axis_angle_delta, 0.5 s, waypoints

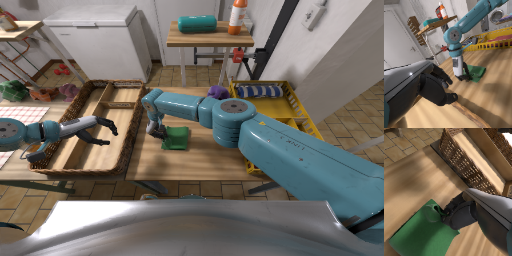R 433 134 34, 1 -46 -89, -1 89 -46, 0, tips 16 41 123, 22 55 124, 4 56 123. L 354 304 163, -1 -40 -92, -84 50 -20, 26, tips 15 -27 124, 21 -67 125, 4 -67 126. Base. Head 0 57. Camera 127 0 581, 54 0 -84, 0 -100 0

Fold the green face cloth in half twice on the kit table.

right position: -0.4 0.5 -0.1; rotation: 1.00 0.07 0.00 5.8; thumb: 0.1 1.1 -0.4; index: -0.1 -0.6 -0.2; middle: 0.0 -0.2 -0.1
left position: 0.0 0.0 0.0; gripper: 2.6; thumb: 0.0 0.0 0.0; index: 0.0 0.0 0.0; middle: 0.0 0.0 -0.1
base: 0.0 0.0 0.0
